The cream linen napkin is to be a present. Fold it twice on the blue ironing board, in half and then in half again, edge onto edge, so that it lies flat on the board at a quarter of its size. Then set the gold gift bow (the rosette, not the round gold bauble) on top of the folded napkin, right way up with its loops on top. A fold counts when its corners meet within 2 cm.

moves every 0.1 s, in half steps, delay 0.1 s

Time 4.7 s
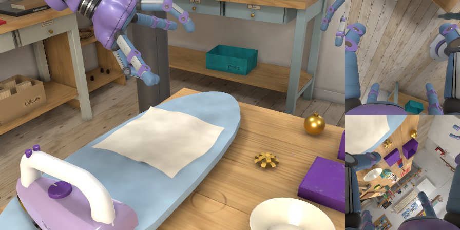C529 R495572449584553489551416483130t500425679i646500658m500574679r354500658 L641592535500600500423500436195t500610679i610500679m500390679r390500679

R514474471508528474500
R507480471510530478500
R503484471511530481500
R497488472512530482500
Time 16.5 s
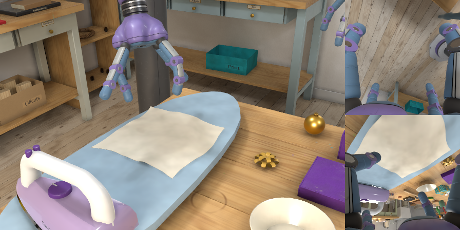C529 R483598452515591462580466450130t500425679i646500658m500574679r354500658 L641592535500600500423500436195t500610679i610500679m500390679r390500679

hold
hold
hold
R486502514
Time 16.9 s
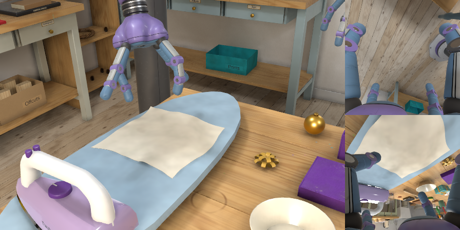C529 R483597452515591462580466450130t500425679i646500658m500574679r354500658 L641592535500600500423500436195t500610679i610500679m500390679r390500679

R472504532
R460506545500500500500
R457506550
R462506547
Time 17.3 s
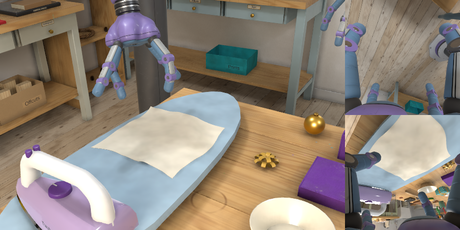C529 R477598459515591462580466450130t500425679i646500658m500574679r354500658 L641592535500600500423500436195t500610679i610500679m500390679r390500679

R471506536
R476506529
R477504528
R480502523
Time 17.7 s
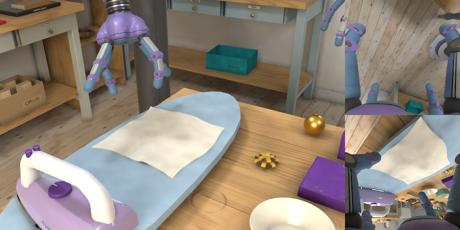C529 R470599468515591462580466450130t500425679i646500658m500574679r354500658 L641592536500600500423500436195t500610679i610500679m500390679r390500679

R486502517
R488502511
R489502509
R491504511
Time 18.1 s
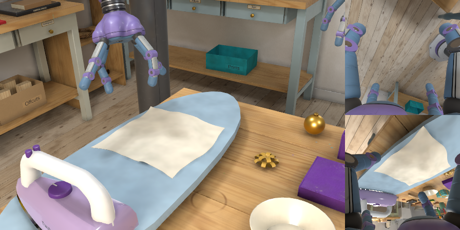C529 R468600470515591462580466450130t500425679i646500658m500574679r354500658 L641592535500600500423500436195t500610679i610500679m500390679r390500679

R493502503499502502500
R493500493499504502500
R494500487502504501500
R503504492503500502500
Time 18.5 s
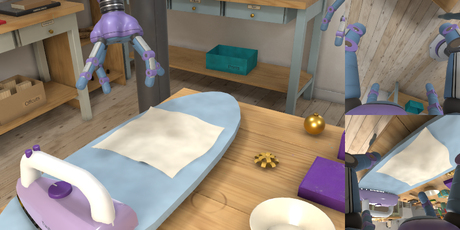C529 R466600470514591462579466449130t500425679i646500658m500574679r354500658 L641592535500600500423500436195t500610679i610500679m500390679r390500679

R511506498506498502500
R519506501506496502500
R514504497504498501500
R506502494504500501500
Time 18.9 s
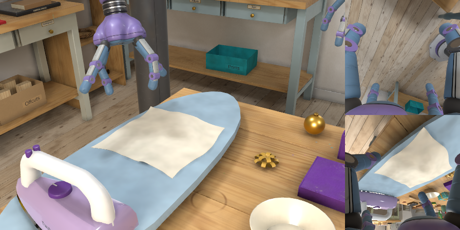C529 R469601470513593465580469449130t500425679i646500658m500574679r354500658 L641592535500600500423500436195t500610679i610500679m500390679r390500679

R506502492504500501500
R507504493503498502500
R509506489505500503500
R517508482508500503500
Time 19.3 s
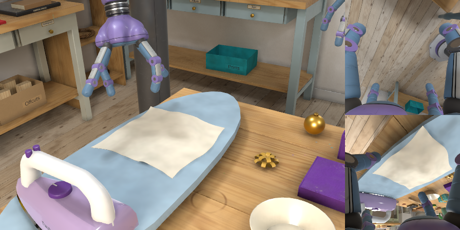C529 R470602468512594468581472448130t500425679i646500658m500574679r354500658 L641592535500600500423500436195t500610679i610500679m500390679r390500679

R524510475511500505500
R526512472513500506500
R528514468514500504500
R536520457518500505500
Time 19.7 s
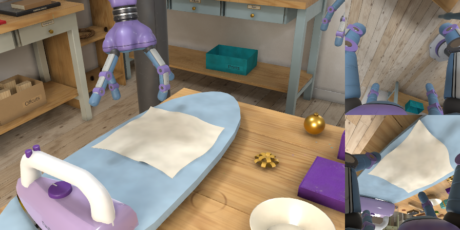C529 R474604463509596475581479446130t500425679i646500658m500574679r354500658 L641592535500600500423500436195t500610679i610500679m500390679r390500679

R544524448523500508500
R554528440527498511500
R560530439528498512500
R559528444526498515500
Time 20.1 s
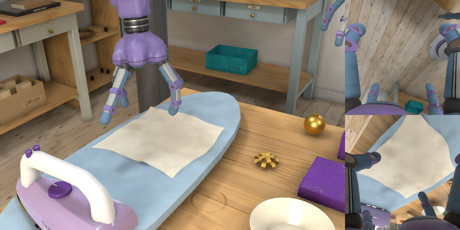C529 R481609454508599490582488444130t500425679i646500658m500574679r354500658 L641592535500600500423500436195t500610679i610500679m500390679r390500679

R557524451521500519500
R554520462519500522500
hold
R555522457
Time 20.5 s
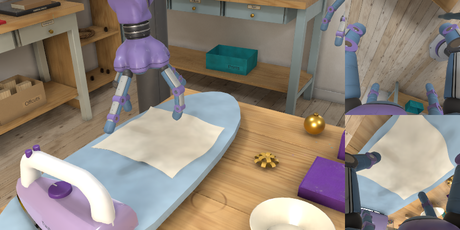C529 R482610453510599492582487444130t500425679i646500658m500574679r354500658 L641592535500600500423500436195t500610679i610500679m500390679r390500679

hold
R500500500500500500500
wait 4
R496498502
R481492511495498504500
